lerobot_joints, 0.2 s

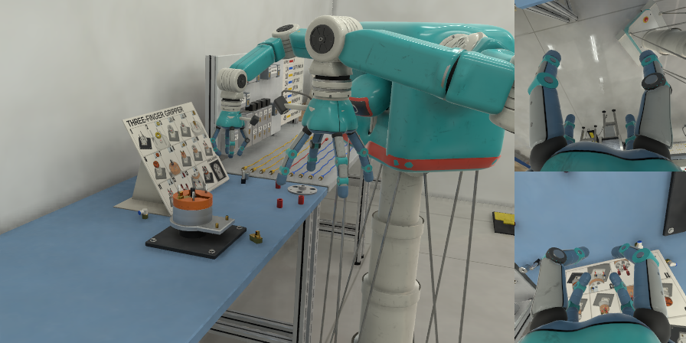R joints 45 88 -65 119 82 -67 46, 353 -410 162, 2 3 -100, 100 -4 2, 46, tips 0 -30 123, 30 0 123, 0 30 123, -30 0 123. L joints 38 81 -24 128 -86 101 -37, 337 365 304, 0 0 -100, 0 -100 0, 126, tips 0 73 123, 73 0 123, 0 -73 123, -73 0 123. Torso joints 552. Base. Camera 637 1144 536, -22 -94 -26, -97 22 3
{"right_j1.pos": 45.4, "right_j2.pos": 88.4, "right_j3.pos": -65.2, "right_j4.pos": 119.4, "right_j5.pos": 82.1, "right_j6.pos": -66.6, "right_j7.pos": 45.5, "right_grip.pos": 37, "right_thumb_x.pos": 0.0, "right_thumb_y.pos": -30.0, "right_thumb_z.pos": 122.8, "right_index_x.pos": 30.1, "right_index_y.pos": 0.0, "right_index_z.pos": 122.6, "right_middle_x.pos": 0.0, "right_middle_y.pos": 29.7, "right_middle_z.pos": 123.1, "right_ring_x.pos": -29.9, "right_ring_y.pos": 0.0, "right_ring_z.pos": 123.3, "left_j1.pos": 38.0, "left_j2.pos": 81.1, "left_j3.pos": -24.3, "left_j4.pos": 127.6, "left_j5.pos": -85.8, "left_j6.pos": 101.5, "left_j7.pos": -36.7, "left_grip.pos": 100, "left_thumb_x.pos": 0.0, "left_thumb_y.pos": 72.7, "left_thumb_z.pos": 123.1, "left_index_x.pos": 72.8, "left_index_y.pos": 0.0, "left_index_z.pos": 123.1, "left_middle_x.pos": 0.0, "left_middle_y.pos": -72.8, "left_middle_z.pos": 123.1, "left_ring_x.pos": -72.8, "left_ring_y.pos": 0.0, "left_ring_z.pos": 123.1, "t1.pos": 551.9, "forward.pos": 0.0, "left.pos": 0.0, "turn_left.pos": 0.0}

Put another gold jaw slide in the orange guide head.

{"right_j1.pos": 39.0, "right_j2.pos": 98.0, "right_j3.pos": -65.7, "right_j4.pos": 118.0, "right_j5.pos": 87.0, "right_j6.pos": -57.9, "right_j7.pos": 29.0, "right_grip.pos": 37, "right_thumb_x.pos": 0.0, "right_thumb_y.pos": -30.0, "right_thumb_z.pos": 122.8, "right_index_x.pos": 30.2, "right_index_y.pos": 0.0, "right_index_z.pos": 122.6, "right_middle_x.pos": 0.0, "right_middle_y.pos": 29.8, "right_middle_z.pos": 123.1, "right_ring_x.pos": -30.0, "right_ring_y.pos": 0.0, "right_ring_z.pos": 123.3, "left_j1.pos": 38.0, "left_j2.pos": 81.1, "left_j3.pos": -24.3, "left_j4.pos": 127.6, "left_j5.pos": -85.9, "left_j6.pos": 101.4, "left_j7.pos": -36.7, "left_grip.pos": 100, "left_thumb_x.pos": 0.0, "left_thumb_y.pos": 72.7, "left_thumb_z.pos": 123.1, "left_index_x.pos": 72.8, "left_index_y.pos": 0.0, "left_index_z.pos": 123.1, "left_middle_x.pos": 0.0, "left_middle_y.pos": -72.8, "left_middle_z.pos": 123.1, "left_ring_x.pos": -72.8, "left_ring_y.pos": 0.0, "left_ring_z.pos": 123.1, "t1.pos": 551.9, "forward.pos": 0.0, "left.pos": 0.0, "turn_left.pos": 0.0}
